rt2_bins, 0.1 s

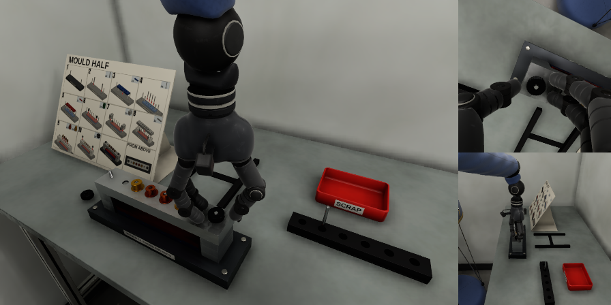R 582 -253 127, 0 0 -100, -34 94 0, 38, tips 0 -31 177, 15 30 178, -15 30 178. Base. Camera 319 -420 435, 74 40 -54, 47 -88 -1

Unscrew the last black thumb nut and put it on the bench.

0 128 128 128 128 128 91 191 128 128 128 128 128 128 128 128 128 128 128 128
